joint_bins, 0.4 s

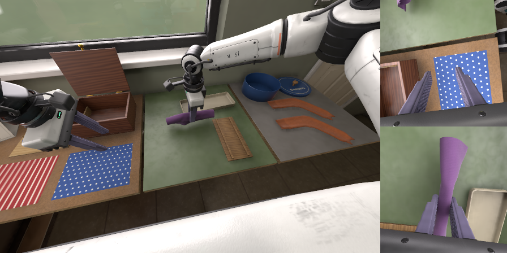R joints 107 18 -120 84 -75 66 -32, 525 -88 76, 8 0 -100, 100 4 8, 23. L joints 119 66 -115 127 -85 69 -30, 410 229 152, 21 -17 -96, -98 -3 -21, 50. Torso joints 309. Base. Head -10 52. Camera 144 -13 501, 61 -11 -79, -17 -98 0

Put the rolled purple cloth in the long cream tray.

129 141 123 126 129 126 109 42 128 128 128 128 128 128 128 100 129 128 128 128 128 128
